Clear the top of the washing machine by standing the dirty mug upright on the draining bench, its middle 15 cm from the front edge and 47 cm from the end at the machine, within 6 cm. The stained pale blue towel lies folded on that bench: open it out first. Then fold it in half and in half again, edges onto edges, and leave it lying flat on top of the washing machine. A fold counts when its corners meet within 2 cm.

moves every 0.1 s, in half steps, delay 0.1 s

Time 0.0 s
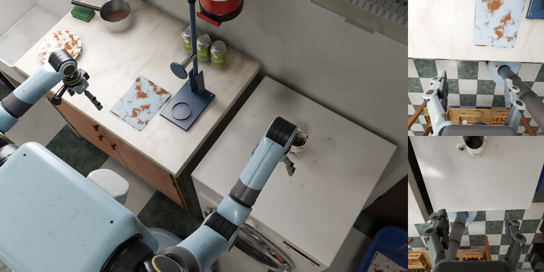C565 R533795364500600501581501441104e489765303 L371801432500600499581500441104e315752377

hold
R512492514505488502500 L526488498501508493500
R531482536513470503500 L568470493504518482500
R547472550517458503500 L596458490506524477500
R551470553521454503500 L600454490507526474500
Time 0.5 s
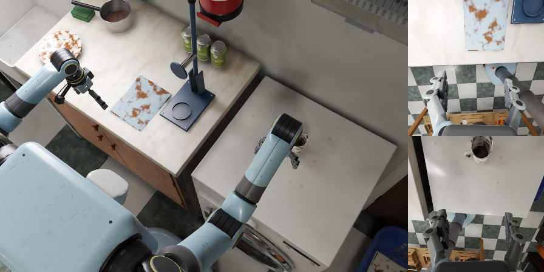C565 R537792369498600506589505454104e492763304 L381797431508600501575494434104e318754377

R549464554523454502500 L598452489507526474500
R548458552525456501500 L592448488509526473500
R551452548527458500500 L589442487510526475500
R553446547530460498500 L588438483512528474500
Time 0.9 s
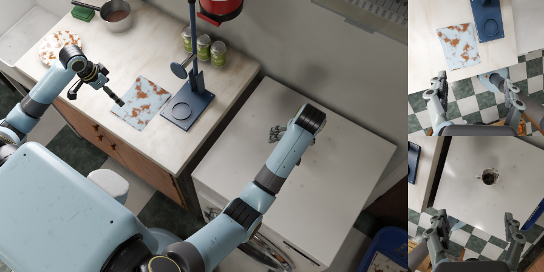C565 R548784381492597521599511488104e504753309 L402786428528596503558486420104e329760378

R555442544531462496500 L585434482512528474500
R554438540532464493500 L582432481513526476500
R551432539532466493500 L579428479514526475500
R552428537532468493500 L575426476516526474500
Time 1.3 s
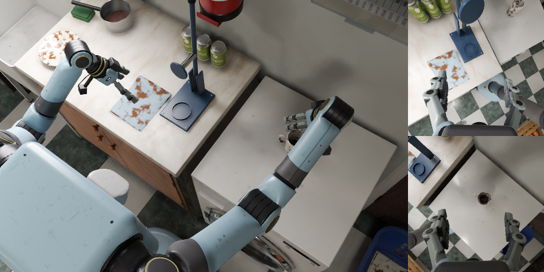C565 R560772390486591540598507518104e514742311 L421772425546589505538485409104e342764380

R538446523526476494500 L570424474517526476500
R518474509 L566420471517526476500
L563418469519526475500
L561416470519526475500
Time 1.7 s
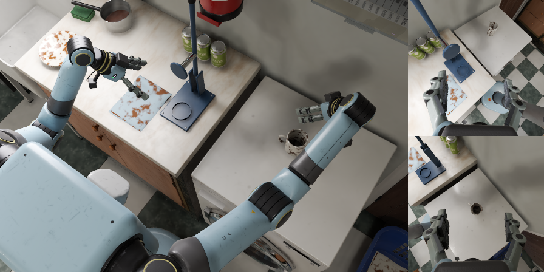C565 R567762395483585550595500532104e520732312 L436755419562578505516493402104e355766381

L544438476513520482500
L519472488
L504494498501502497500
hold
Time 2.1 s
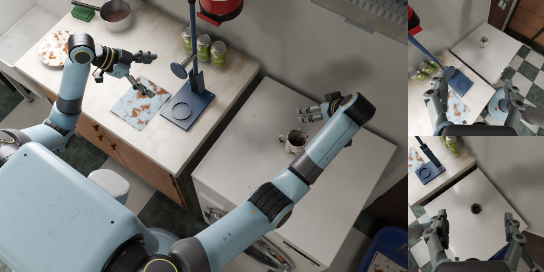C565 R567763395483585550595500532104e520733312 L444744415570571503505500400104e365766383

hold
hold
hold
R499506498 L499506498
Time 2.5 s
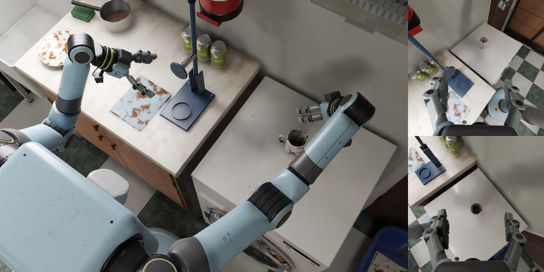C565 R566763395483585550595500532104e520733312 L444744415570571503504500400104e365766383

R499514498e499516498 L499514498e499516498
R500524500e500528500 L500522500e501526502
R500532500e500536500 L500532500e502536504
R500538500e500542500 L500540500e500540500
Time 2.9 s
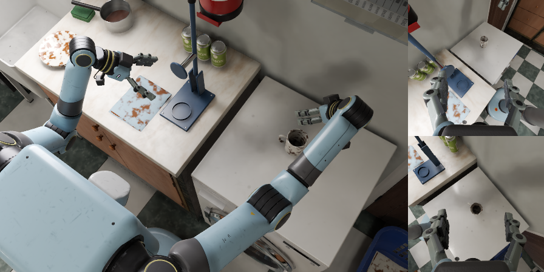C565 R566767395483585550595500532104e520736312 L444749415571571503504500400104e365769382

R500546500e499546498 L499546498e496546496
R500550500e499546498 L499550498e495546494
R497548499e499546498 L500548500e497546495
R497542499e499544498 L500542500e499542498
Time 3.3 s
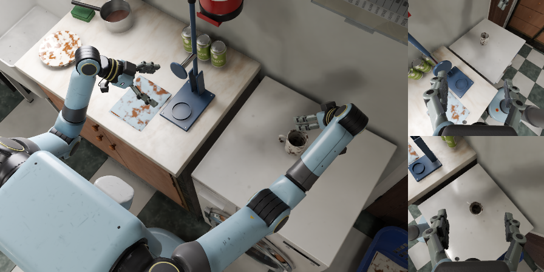C565 R566778395483585550595500532104e520745312 L444759415571571503504500400104e364779382

R500540500e500542500 L499540498e497540499
R500538500e500540500 L497538499e498540501
R500538500e500542500 L497540499e500540500
R500540500e500542500 L500542500e500542500
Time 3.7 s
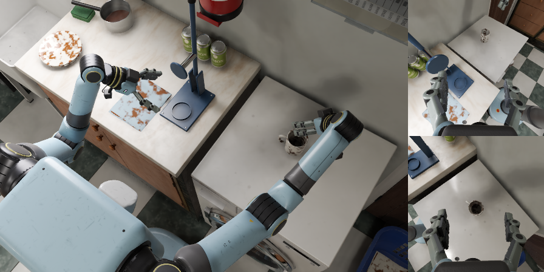C565 R566787395483585550595500532104e520754312 L443768415571571503505500400104e364788381

R500540500e500544500 L500540500e502542499
R499540498e500544500 L500540500e500542500
R499538498e502542499 L499538498e500540500
R499536498e502542499 L499536498e501540502
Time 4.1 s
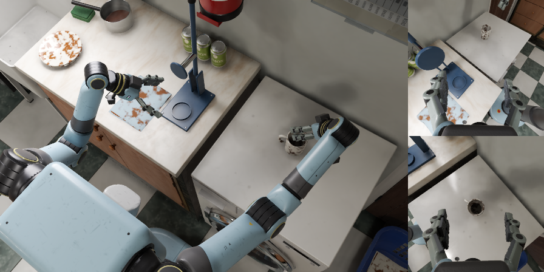C565 R566796395483585550595500532104e520764312 L444778415571571503504500400104e364797382

R500538500e500542500 L499538498e501542502
R500542500e500544500 L500542500e500542500
R500542500e500544500 L500542500e497542499
R499540498e500544500 L500540500e498542501
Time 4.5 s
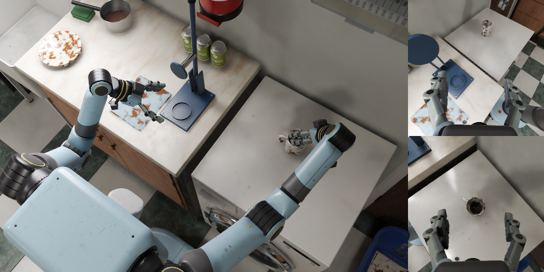C565 R566805395483585550595500532104e520773312 L444787415571571503505500400104e364806382

R499538498e502544499 L499540498e499542503
R500540500e500544500 L499540498e499542503
R500540500e500544500 L500540500e499542503
R500540500e502544499 L500540500e499542503
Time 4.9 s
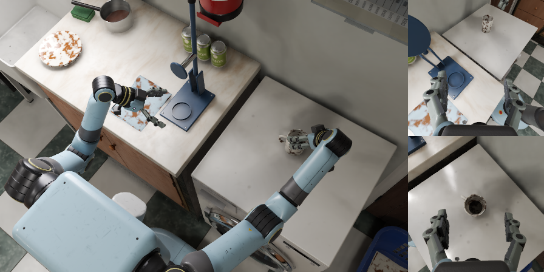C565 R566814395483585550595500532104e521783312 L444796415571571503504500400104e364815382

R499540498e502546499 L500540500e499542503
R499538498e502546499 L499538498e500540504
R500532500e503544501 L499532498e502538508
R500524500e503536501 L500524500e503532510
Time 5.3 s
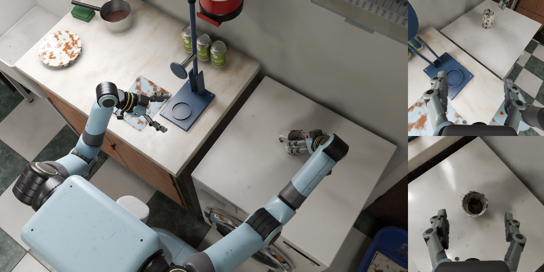C565 R566823395483585550595500532104e521793312 L444804415571571503505500400104e364824382

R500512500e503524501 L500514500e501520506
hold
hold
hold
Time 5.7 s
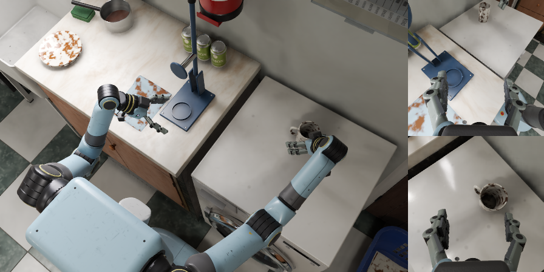C565 R566825395483585550595500532104e521798312 L444807415571571503504500400104e364829384

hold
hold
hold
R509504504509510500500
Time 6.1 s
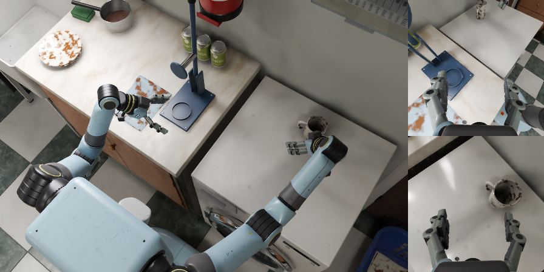C565 R566825395483585550595500532104e521798312 L444807415571571503504500400104e364829384

R519508511519522502500
R524510513523526502500
R525508514525526501500
R522508513523524502500
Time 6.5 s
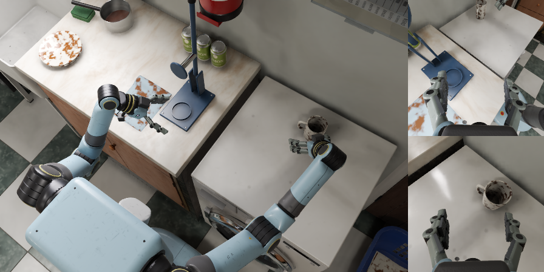C565 R571827397491577563599498517104e521802308 L444807415571571503504500400104e364829384

R522508513523524502500
R524508513522526500500
R522510513522524500500
R520514517521522501500
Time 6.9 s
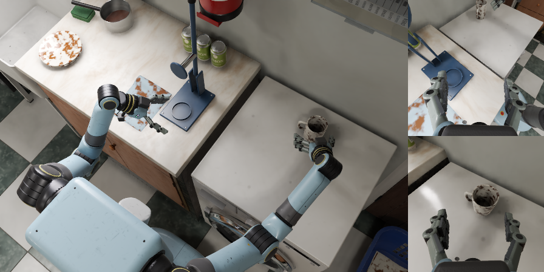C565 R576828400503565576600498498104e519809303 L444807415570571503504500400104e364829384

R520520521516518501500
R516526528512512501500
R511532535506508499500
R508540538504506498500
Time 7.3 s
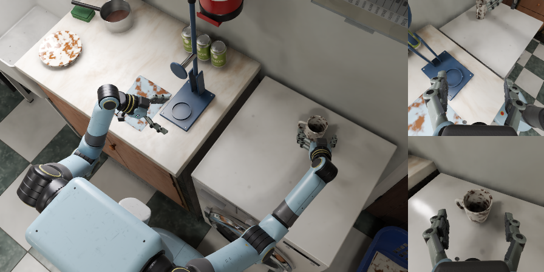C565 R580833406511557582599500486104e517811303 L444807415570571503505500400104e364829384

R506544544
R507546546
R505542542
R501526524
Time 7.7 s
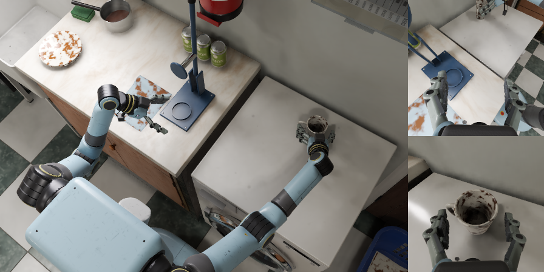C565 R582843416513555582599500484104e517804312 L444807415570571503505500400104e364829384

hold
hold
hold
hold
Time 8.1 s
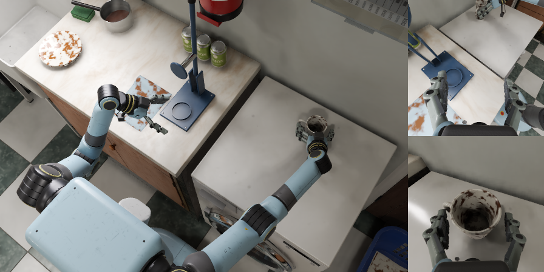C565 R582845417513556582599500484104e518798316 L444807415571571503504500400104e364829384

hold
R500498500500500500460
R500498500500500500460
R500500500500500500460
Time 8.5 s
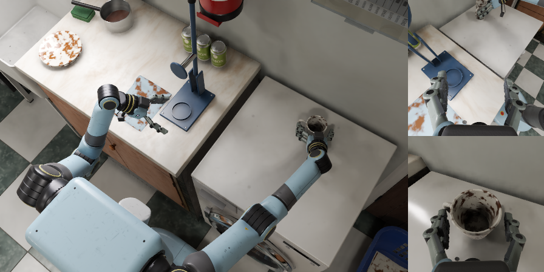C565 R582845418513556582599500484100e518797316 L444807415571571503504500400104e364829384

R500500500500500500460
R500498500500500500460
R499498498500500500490
R497498499500500500490
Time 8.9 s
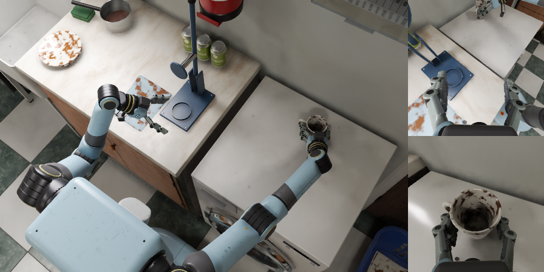C565 R582845418514556582599500484072e518797316 L444807415570571503504500400104e364829384

R497498499501500502490
hold
hold
hold
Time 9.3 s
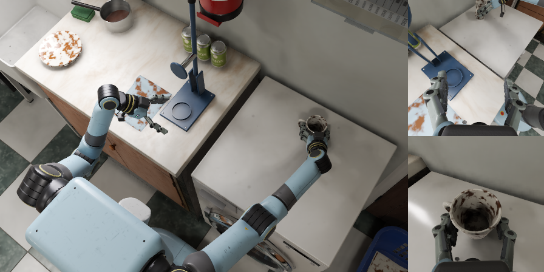C565 R582845418513556582599500484072e518798316 L444807415571571503504500400104e364829384

R500498500500500500500
hold
hold
hold
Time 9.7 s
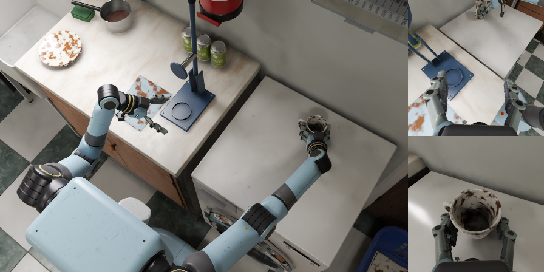C565 R582845418513556582599500484072e518797316 L444807415570571503504500400104e364829384

hold
R499498498
R499496498
hold
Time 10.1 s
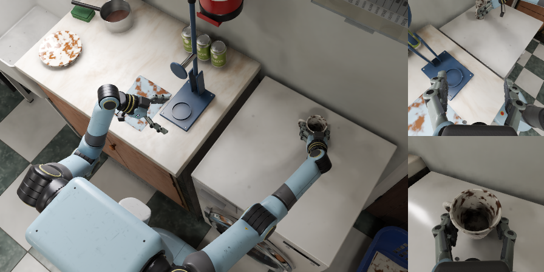C565 R582845418513556582599500484072e518797316 L444807415570571503504500400104e364829384

hold
R484474504500496500500
R462452508500492500500
R430456512500484500500
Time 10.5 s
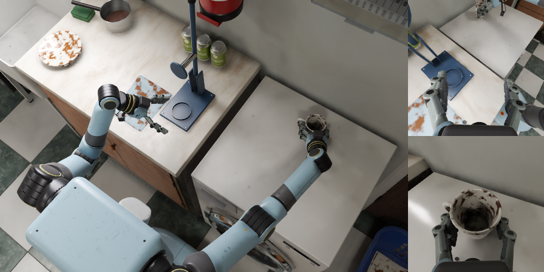C565 R580842418512556582599500486072e517799316 L444807415570571503504500400104e364829384

R407472515502480499500 L497498499
R396484520503476501500
R392488520501476502500
R392492520501476502500
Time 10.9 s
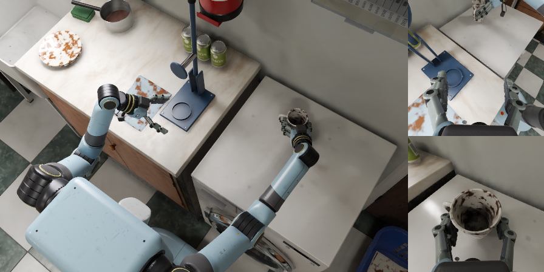C565 R560837422499556583600500501072e510810313 L444807415570571503504500400104e364829384

R392496520501474502500
R392500520501474502500
R391504519500476500500
R391508519502476499500
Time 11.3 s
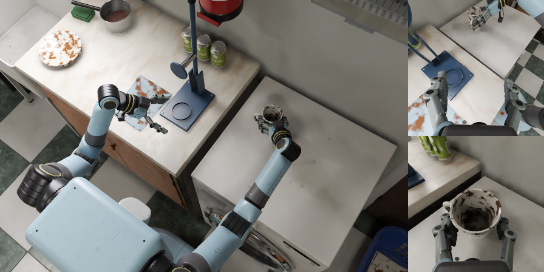C565 R537837426485556581598500519072e500815315 L444807415570571503504500400104e364829384

R394512520501476502500
R408516517501478502500
R425522511500482500500
R458526505500490500500
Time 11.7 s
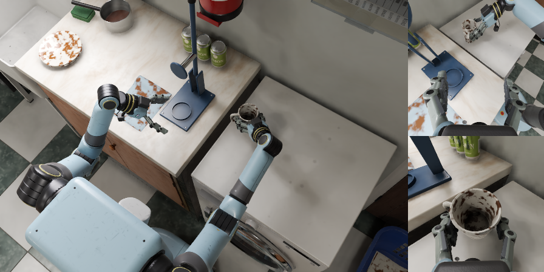C565 R516840430472556578594500534072e490818319 L444807415570571503504500400104e364829384

R485526501
R499518498
hold
hold
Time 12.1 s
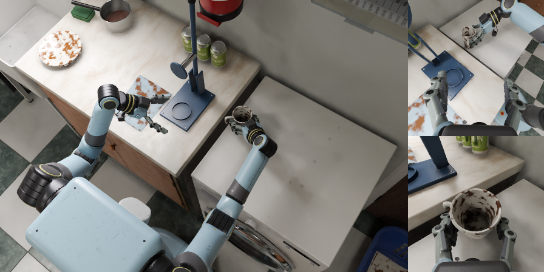C565 R512845431469556577593500537072e487819319 L444807415570571503504500400104e364829384

hold
R499498498500500500529
hold
hold
hold
